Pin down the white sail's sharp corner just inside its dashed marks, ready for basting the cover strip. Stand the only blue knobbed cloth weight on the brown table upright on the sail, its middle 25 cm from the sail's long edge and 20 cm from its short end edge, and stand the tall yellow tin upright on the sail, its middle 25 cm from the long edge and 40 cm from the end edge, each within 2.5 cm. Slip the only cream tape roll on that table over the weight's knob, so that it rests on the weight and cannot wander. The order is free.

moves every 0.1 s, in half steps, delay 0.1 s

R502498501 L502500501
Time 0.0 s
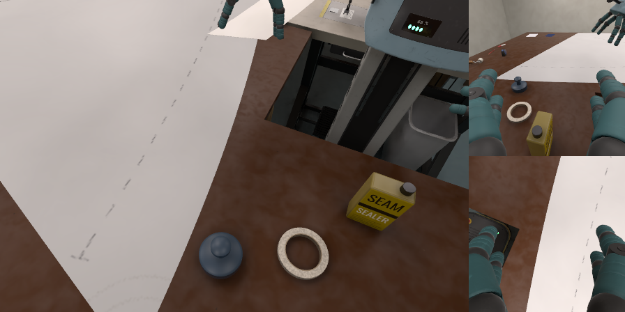C553 R512582401486592462401485501112t519434631i519566631m481566631r481434631e542543494 L597577322402513516517505598112t519566631i519434631m481434631r481566631e693620352

R506504495498494499500
R512510486496486495500
R520520475496476492500
R527528465494466488500 L502498501
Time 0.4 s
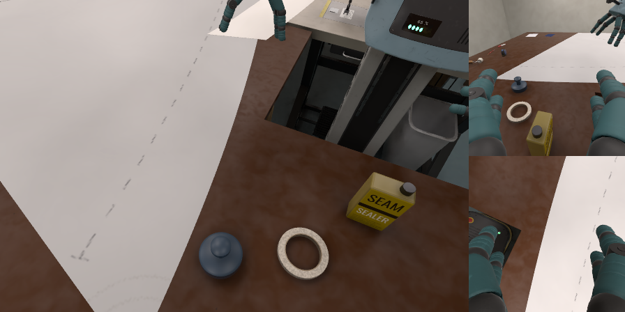C553 R514583399489591461401487495112t519434631i519566631m481566631r481434631e541543494 L597577322402513516517505598112t519566631i519434631m481434631r481566631e693620352

R536536452490456486500
R542540439490450483500
R549542429490444483500
R554544421490442483500
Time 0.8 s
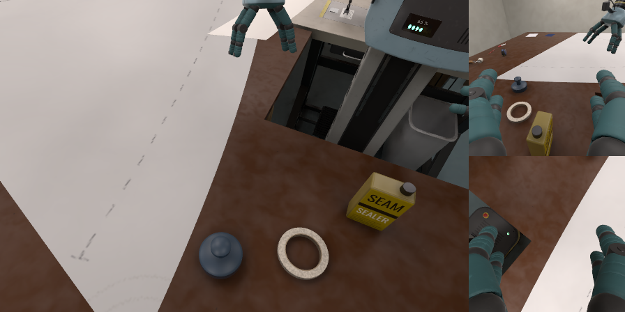C553 R520590390509589456405495469112t519434631i519566631m481566631r481434631e532546490 L597576322402513516517505598112t519566631i519434631m481434631r481566631e693620352

R562542414490442483500
R568540408490444483500t500501500i500499500m500499500r500501500
R571536403492446487500t500509500i500491500m500491500r500509500
R575530398492450490500t500508503i500487504m500487504r500513504
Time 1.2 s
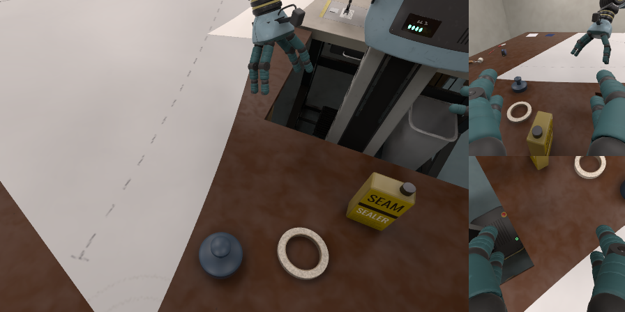C553 R531598374534585459422501437112t519435631i519565631m481565631r481435631e516552475 L597577322402513516517505598112t519566631i519434631m481434631r481566631e693620352

R576522397493454493500t500504500i500496500m500496500r500504500
R579516396495460497500t500502499i500498499m500498499r500502499
R579508396496466499500t500500498i500501498m500501498r500499498
R580502395499472502500t500502499i500499499m500499499r500501499e491550343
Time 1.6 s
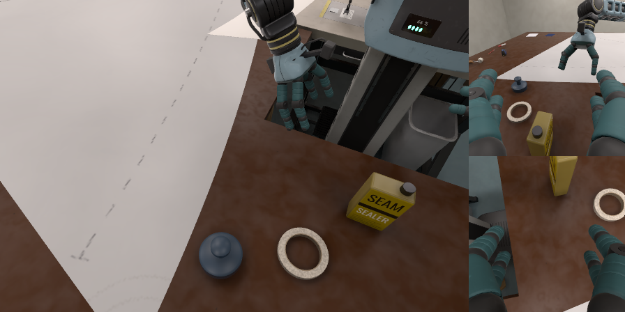C553 R545602355549582469443503418098t519442632i519557632m481557632r481443632e504565450 L597577322402513516517505598112t519566631i519434631m481434631r481566631e693620352

R582496394499478504500t500508502i500489502m500489502r500511502
R582490394500484510500t500520502i500470501m500470501r500530501
R582488399501488513500t500505501i500492501m500492501r500508501
R579490406501494513500t500493498i500509498m500509498r500491498
